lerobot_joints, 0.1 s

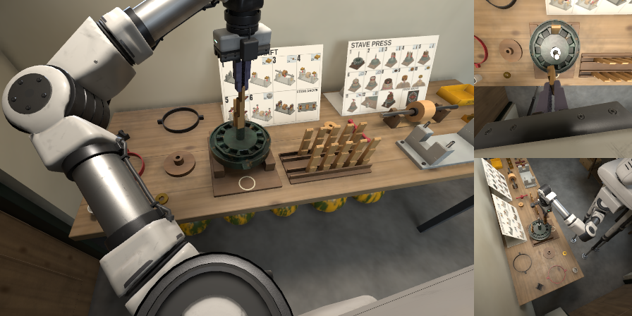R joints -33 110 67 95 67 109 -77, 682 -151 1160, 1 0 -100, 12 -99 1, 7. Torso joints 630. Base. Camera 245 -20 1418, 63 -17 -76, -26 -96 0
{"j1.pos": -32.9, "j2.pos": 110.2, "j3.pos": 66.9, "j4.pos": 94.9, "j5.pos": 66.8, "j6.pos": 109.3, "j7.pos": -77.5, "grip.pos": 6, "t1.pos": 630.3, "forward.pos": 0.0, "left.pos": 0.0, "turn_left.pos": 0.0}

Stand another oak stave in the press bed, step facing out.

{"j1.pos": -35.6, "j2.pos": 109.7, "j3.pos": 68.2, "j4.pos": 94.3, "j5.pos": 67.6, "j6.pos": 108.3, "j7.pos": -56.7, "grip.pos": 0, "t1.pos": 629.8, "forward.pos": 0.0, "left.pos": 0.0, "turn_left.pos": 0.0}
